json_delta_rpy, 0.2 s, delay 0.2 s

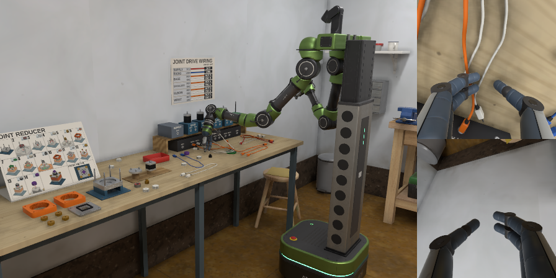R 492 -495 1093, 69 -41 -59, 34 91 -23, 23, tips 0 -20 145, 12 20 146, -12 20 146. L 625 444 837, 5 2 -100, -35 94 0, 24, tips 0 21 145, 12 -20 146, -12 -20 147. Base. Camera -833 2149 1443, 63 -74 -24, -76 -65 0

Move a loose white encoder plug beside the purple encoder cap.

{"right": {"grip": 0.19}, "left": {"position": {"x": -1.9, "y": 13.9, "z": 0.0}}}
